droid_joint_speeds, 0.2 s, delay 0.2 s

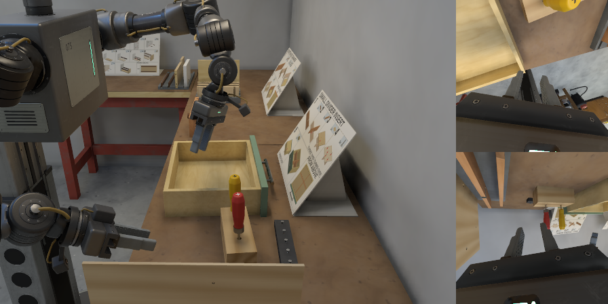R joints 57 100 -119 138 29 -12 45, 362 -399 1004, 81 35 -46, -46 88 -14, 34. L joints 101 -6 -101 82 -71 31 -24, 439 -77 1055, -31 -15 -94, -39 -88 26, 36. Torso joints 805. Base. Camera 530 -995 1469, -1 91 -42, 100 2 0

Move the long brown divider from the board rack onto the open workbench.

[-1.06, -0.20, 0.10, -0.13, 1.01, -0.16, 0.20, 0.69, -0.38, 0.11, 0.23, 0.13, -0.04, -0.56, 1.69, 0.67, 0.001, 0.000, 0.000, 0.00]
